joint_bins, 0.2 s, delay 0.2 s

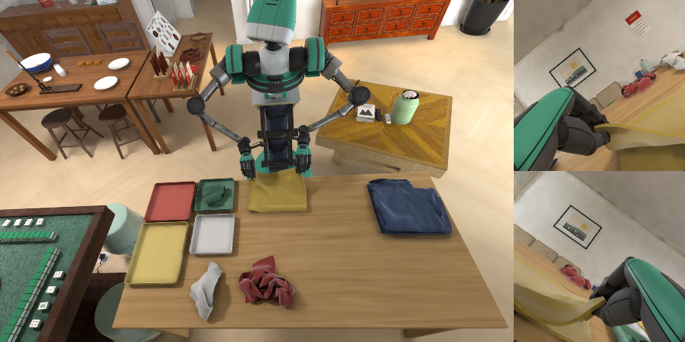R joints 68 49 -122 106 -57 -74 133, 500 -142 65, 80 15 -58, 57 10 81, 0, tips 14 37 125, 20 50 126, 3 47 125, -12 47 121, -27 49 109. L joints 52 49 -92 115 -41 -63 106, 509 93 101, 70 -10 -71, -70 10 -71, 0, tips 15 -36 125, 23 -50 126, 3 -51 125, -12 -47 122, -28 -49 109. Torso joints 288. Base. Camera 1280 -20 1108, -61 -8 -79, -1 100 -9

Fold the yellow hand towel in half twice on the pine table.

132 131 130 133 134 133 124 0 128 128 128 128 128 128 128 128 128 128 128 128 128 128 128 129 127 126 126 126 127 131 0 128 128 128 128 128 128 128 128 128 128 128 128 128 128 128 128 128 128 128
